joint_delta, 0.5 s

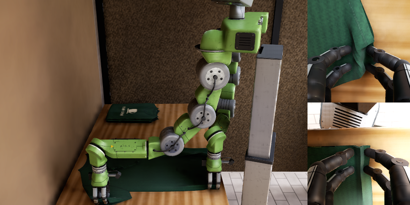R joints -91 -27 42 79 141 116 123, 72 114 816, 0 0 -100, -33 94 0, 16, tips 18 -15 146, 18 17 146, -18 16 147, -18 -16 146. L joints 23 12 20 60 37 -112 -57, 505 381 816, 0 0 -100, -33 94 0, 24, tips 18 20 146, 18 -20 146, -18 -20 146, -18 21 146. Torso joints 794. Base. Camera -154 1357 1731, 35 -86 -37, -93 -37 -3

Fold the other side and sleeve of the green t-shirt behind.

R504487498510502495498486t500507500i500493500m500491500r500507500 L492501497496497506505485t500492500i500508500m500508500r500492500 B500500500
